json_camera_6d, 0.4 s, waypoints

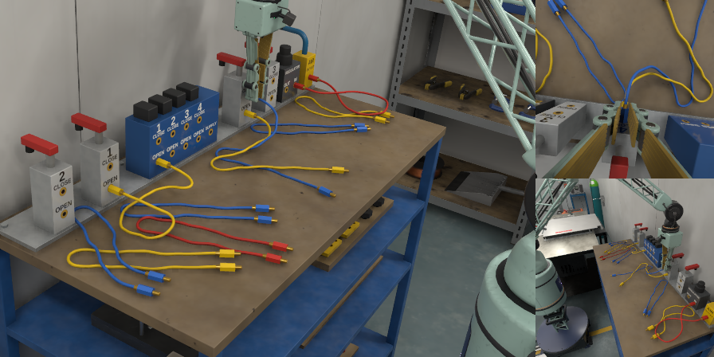R -32 -223 1864, -9 87 49, -53 38 -76, 15. Base. Camera 823, 9 -87 -48
{"arm": {"position": [-0.032, -0.223, 1.864], "rotation": [0.847, 0.323, -0.423, -0.525, 0.378, -0.762], "gripper": 0.015}, "base": [0.000, 0.000, 0.000]}

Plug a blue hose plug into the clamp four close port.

{"arm": {"position": [-0.031, -0.222, 1.863], "rotation": [0.846, 0.318, -0.427, -0.525, 0.370, -0.766], "gripper": 0.026}, "base": [0.000, 0.000, 0.000]}
